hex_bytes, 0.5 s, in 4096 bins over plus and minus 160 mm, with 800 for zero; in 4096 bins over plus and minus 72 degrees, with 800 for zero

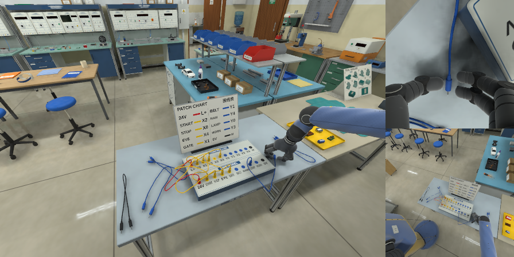R 496 737 642, -3 98 21, -92 -11 37, 21, tips 0 -22 159, 15 21 160, -15 21 160. Base. Head -2 38. Camera 748, 0 62 78, 100 1 0

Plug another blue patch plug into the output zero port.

8137ED847801806806E3A8008268078007D47F78007CC803800800800800800
